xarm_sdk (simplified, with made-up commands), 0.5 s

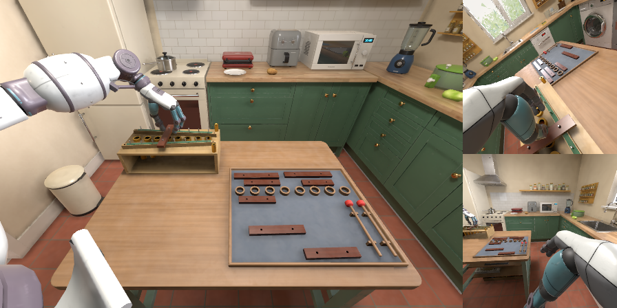R 401 -551 1152, -7 55 -83, 92 36 15, 119, tips 21 -13 152, 30 130 154, 6 130 155. L 549 673 994, 0 1 -100, -60 80 1, 31, tips 21 -32 153, 34 -83 155, 10 -84 155. Base. Head 40 38. Camera 212 56 1370, 60 51 -61, 65 -76 0
right.set_servo_cartesian([401.0, -550.8, 1152.3, 169.6, -32.3, 116.7])
right.set_gripper_position(850)
right.move_thumb(21.3, -13.5, 151.9)
right.move_index(29.9, 129.6, 153.6)
right.move_middle(5.8, 130.3, 154.5)
left.set_servo_cartesian([549.3, 673.1, 994.0, 179.5, 0.4, -143.4])
left.set_gripper_position(222)
left.move_thumb(20.9, -32.1, 153.3)
left.move_index(33.5, -83.3, 154.6)
left.move_middle(9.5, -83.9, 154.8)
base.move(0.0, 0.0, 0.0)
head.move(40.4, 37.9)

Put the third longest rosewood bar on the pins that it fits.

right.set_servo_cartesian([401.1, -551.1, 1152.1, 169.6, -32.4, 116.7])
right.move_thumb(21.3, -13.4, 152.0)
right.move_index(30.0, 129.5, 153.6)
right.move_middle(5.7, 130.2, 154.5)
left.set_servo_cartesian([548.7, 547.7, 985.4, 179.6, 0.2, -162.9])
left.set_gripper_position(221)
left.move_thumb(21.1, -32.0, 153.3)
left.move_index(33.5, -83.4, 154.6)
left.move_middle(9.5, -83.8, 154.8)
base.move(0.1, -0.1, 0.0)
